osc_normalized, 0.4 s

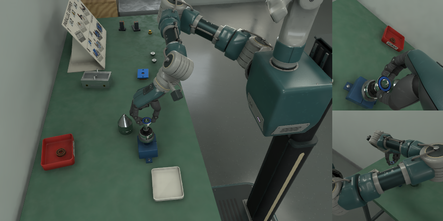R 461 -28 174, 0 0 -100, 100 0 0, 27, tips 16 25 124, 23 67 125, 6 66 125, -10 43 56, -22 42 51. Base. Camera 474 609 821, -9 -72 -69, -99 13 -1

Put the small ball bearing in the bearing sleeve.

[0.022, -0.037, -0.098, 0.000, 0.000, 0.000, 0.76, -0.010, -0.001, 0.000, 0.000, 0.000, 0.000, 0.000, 0.000, 0.000, 0.000, 0.000, 0.000, 0.000, 0.000, 0.000, 0.000, 0.000, 0.000]
